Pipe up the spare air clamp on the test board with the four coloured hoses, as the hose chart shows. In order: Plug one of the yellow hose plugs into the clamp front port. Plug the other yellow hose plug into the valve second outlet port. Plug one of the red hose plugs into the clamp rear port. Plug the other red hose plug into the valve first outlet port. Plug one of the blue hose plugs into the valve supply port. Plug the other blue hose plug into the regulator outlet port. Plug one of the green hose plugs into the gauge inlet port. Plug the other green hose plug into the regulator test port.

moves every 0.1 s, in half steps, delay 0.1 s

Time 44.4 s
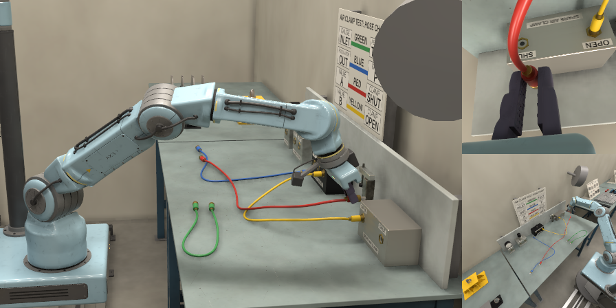C517 R572627587545589509481499598013e468581590

R508518476498504498500
R504506492
hold
hold
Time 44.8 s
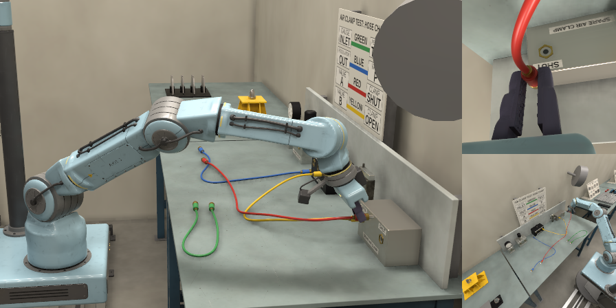C517 R574632581546589507485500599013e470585588

hold
hold
hold
hold
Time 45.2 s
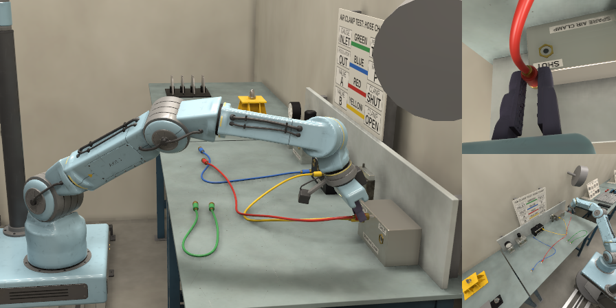C517 R574632581546589507485500599013e470585588

hold
hold
hold
hold
